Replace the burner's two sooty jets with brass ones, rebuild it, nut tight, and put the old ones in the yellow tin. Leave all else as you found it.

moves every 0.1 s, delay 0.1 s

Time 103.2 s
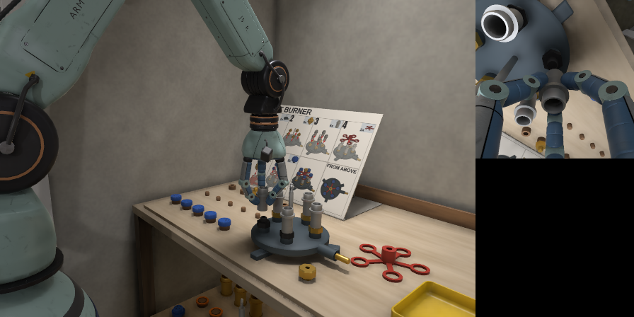C514 R510567440500600500414500551017t500484647i514508646m485509647e462446397

R491505544
R490509545t500510495
R491512545t500511495i487493493m514491492
R491515545m515490492
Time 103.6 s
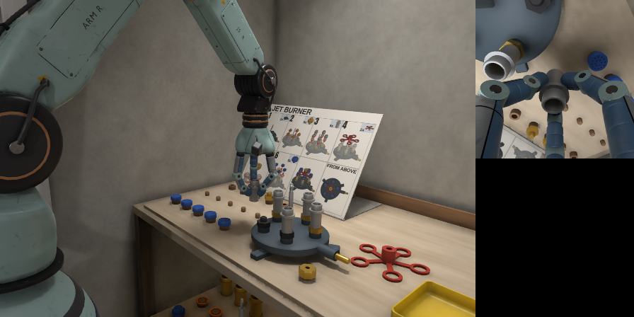C514 R506570460500600500414500551017t500484647i514508646m485509647e464453407

R491516543
R491519543
R492520539
R494520532
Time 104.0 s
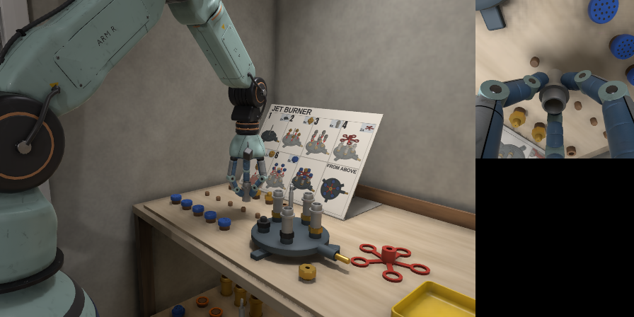C514 R502578478500600499414500551017t500484647i514508646m485509647e465464420

R496516523
R497509511
R499502503
hold
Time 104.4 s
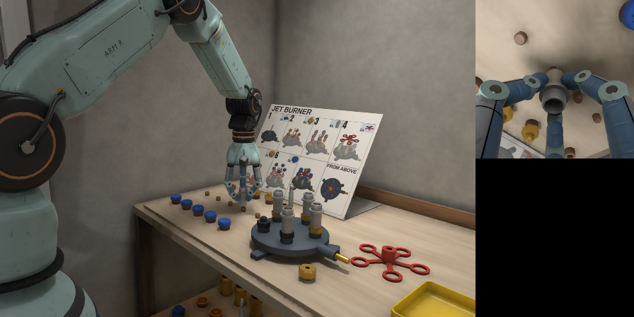C514 R501583484500600500414500551017t500484647i514508646m485509647e466469424

hold
R501501499
R501502499502500499500
R501503499503500497500
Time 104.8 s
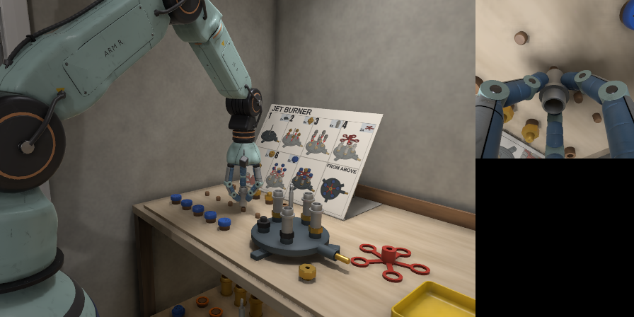C514 R501583484501600501414500551017t500484647i514508646m485509647e466468424

R500504499
R500504500
R501505500
R501505500
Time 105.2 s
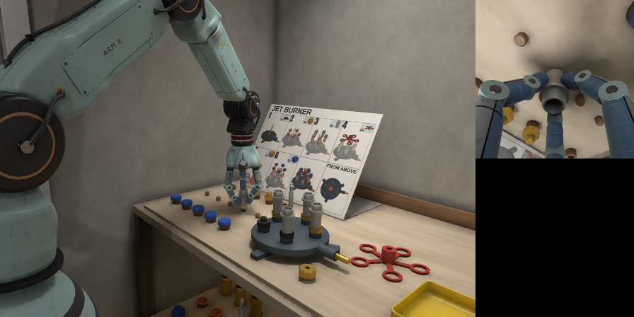C514 R501585484503600503414501551017t500484647i514508646m485509647e466468424

R500505500
R499505500
R499505500
R500504500
